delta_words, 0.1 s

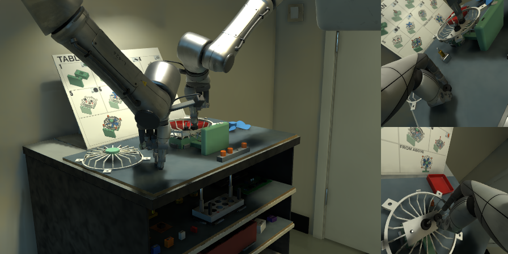R 8 268 1146, 1 100 0, 12 0 99, 13, tips 15 30 135, 16 71 135, 7 47 80, -11 44 72. L -84 322 927, 1 100 1, 33 0 -94, 9, tips 15 -32 134, 17 -66 136, 7 -48 68, -11 -47 60. Camera 346, 0 25 97, 100 2 0

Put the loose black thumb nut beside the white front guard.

R left 1 down 16 tipaway 0 open 1t500500500i500501500m500500500r500500500 L up 5 open 1t500501500i500499500m500500500r500501500
